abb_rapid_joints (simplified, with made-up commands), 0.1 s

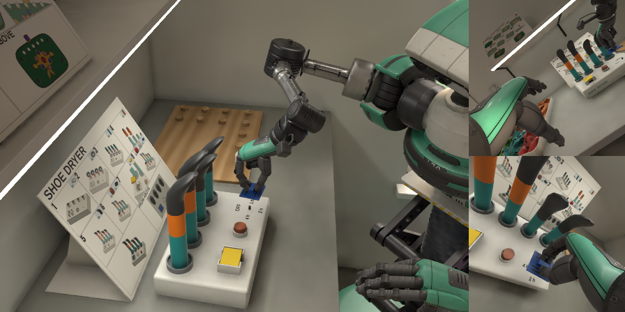R joints 122 46 -97 114 68 -107 113, 532 -192 142, 0 -1 -100, 64 -77 1, 7, tips 15 36 124, 24 57 125, 7 58 125, -10 42 56, -22 42 51. L joints 33 45 12 113 92 -66 -29, 554 246 202, 42 -46 -79, -52 59 -62, 96, tips 15 12 123, 21 -106 124, 4 -106 125, -13 -107 122, -28 -104 102. Torso joints 144. Base. Camera 1035 565 806, -43 -72 -54, -86 51 1
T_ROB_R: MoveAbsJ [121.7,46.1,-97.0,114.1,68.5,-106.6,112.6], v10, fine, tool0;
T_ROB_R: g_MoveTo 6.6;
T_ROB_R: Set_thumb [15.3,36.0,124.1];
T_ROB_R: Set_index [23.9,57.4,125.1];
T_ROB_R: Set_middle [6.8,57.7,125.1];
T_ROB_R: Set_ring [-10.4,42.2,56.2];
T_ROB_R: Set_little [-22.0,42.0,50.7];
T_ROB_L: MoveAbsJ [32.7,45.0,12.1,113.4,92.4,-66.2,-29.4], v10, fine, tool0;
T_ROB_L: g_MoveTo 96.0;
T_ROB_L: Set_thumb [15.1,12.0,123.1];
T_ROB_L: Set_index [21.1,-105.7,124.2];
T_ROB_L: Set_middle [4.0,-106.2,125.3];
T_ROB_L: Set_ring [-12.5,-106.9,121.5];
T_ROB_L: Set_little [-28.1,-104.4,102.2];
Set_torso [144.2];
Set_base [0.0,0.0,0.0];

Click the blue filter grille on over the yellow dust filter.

T_ROB_R: MoveAbsJ [120.0,38.5,-96.8,106.2,66.8,-104.5,110.5], v400, fine, tool0;
T_ROB_R: g_MoveTo 0.0;
T_ROB_R: Set_thumb [18.1,57.1,116.0];
T_ROB_R: Set_index [21.9,47.7,121.3];
T_ROB_R: Set_middle [5.4,48.0,120.9];
T_ROB_R: Set_ring [-10.6,42.4,56.0];
T_ROB_R: Set_little [-21.6,42.0,50.6];
T_ROB_L: MoveAbsJ [32.6,44.9,12.0,113.2,92.4,-66.2,-29.5], v20, fine, tool0;
Set_base [-0.1,-0.1,0.0];
